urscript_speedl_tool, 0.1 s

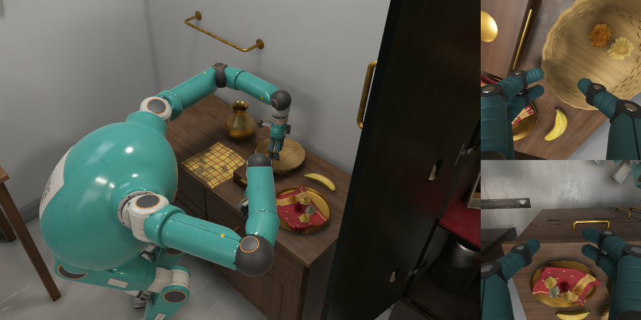R 46 1075 913, 0 100 0, -72 0 70, 52, tips 0 -35 145, 12 34 146, -12 34 147. L 133 1110 1282, 0 100 -1, 37 1 93, 42, tips 0 30 146, 12 -29 146, -12 -29 146. Base. Camera 1213, 0 67 74, 100 1 0

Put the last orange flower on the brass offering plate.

speedl(in_tool([0.000, 0.000, 0.000, 0.00, 0.00, 0.00]), a=5) # right
rq_move(150) # right
set_thumb([0.000, 0.000, 0.000]) # right
set_index([0.000, 0.000, 0.000]) # right
set_middle([0.000, 0.000, 0.000]) # right
speedl(in_tool([0.093, 0.130, 0.050, -0.04, -0.02, -0.68]), a=5) # left
rq_move(170) # left
set_thumb([0.000, 0.000, 0.000]) # left
set_index([0.000, 0.000, 0.000]) # left
set_middle([0.000, 0.000, 0.000]) # left
set_base([0.000, 0.000, 0.00])
